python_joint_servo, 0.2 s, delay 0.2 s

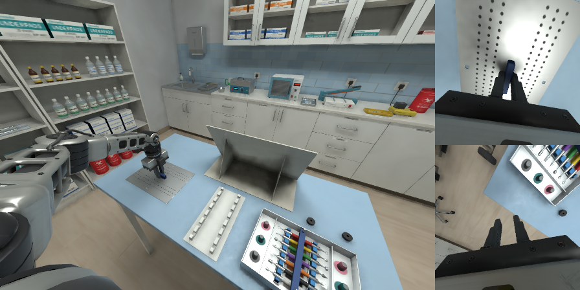R joints 92 82 -102 126 -95 82 -92, 331 -330 150, 0 0 -100, 69 72 0, 26. L joints 67 62 -90 54 -87 67 -100, 456 533 19, 0 0 -100, 100 -3 0, 15. Torso joints 486. Base. Camera 119 40 539, 74 38 -55, 46 -89 0
right.servo_j([1.614, 1.430, -1.774, 2.193, -1.659, 1.434, -1.613])
right.gripper.move(0.026)
left.servo_j([1.173, 1.082, -1.577, 0.951, -1.514, 1.170, -1.747])
left.gripper.move(0.015)
torso.move(0.486)
base.move(0.000, 0.000, 0.000)

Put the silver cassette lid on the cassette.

right.servo_j([1.614, 1.433, -1.775, 2.194, -1.659, 1.433, -1.614])
left.servo_j([1.201, 1.109, -1.573, 0.994, -1.527, 1.200, -1.729])
left.gripper.move(0.009)
